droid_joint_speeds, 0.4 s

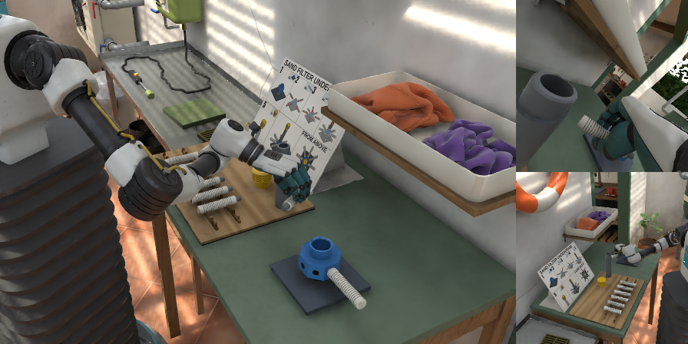R joints -24 58 110 -10 -89 103, 319 -597 130, 8 -41 -91, 19 -89 42, 18, tips 16 29 124, 21 62 125, 4 61 126, -12 60 122, -28 58 109. Torso joints 430. Base. Camera -597 -1080 832, 71 47 -53, 55 -84 -1

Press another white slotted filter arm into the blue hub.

[0.69, -0.08, -1.01, 0.25, 0.27, -0.14, 0.97, -0.003, 0.000, -0.001, 0.000, 0.000, 0.000, 0.000, 0.000, 0.000, 0.000, 0.000, 0.000, 0.000, 0.000, 0.000, 0.000, 0.000, 0.000, 0.000]
